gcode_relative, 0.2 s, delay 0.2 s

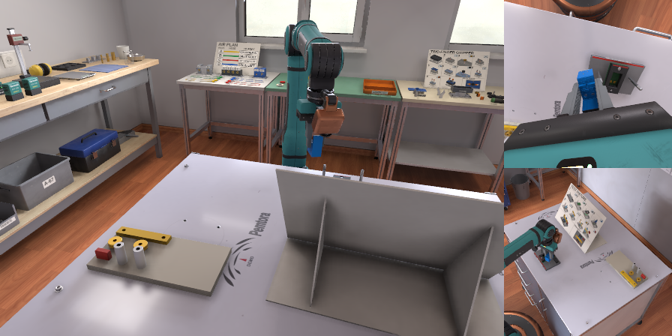R 491 132 147, 0 -1 -100, -43 90 -1, 26. Base. Camera 1367 232 520, -84 -28 -47, -31 95 0

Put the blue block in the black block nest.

G91 G1 X2.3 Y12.1 Z-26.1 A-0.1 B0.3 C-3.2 S15.1
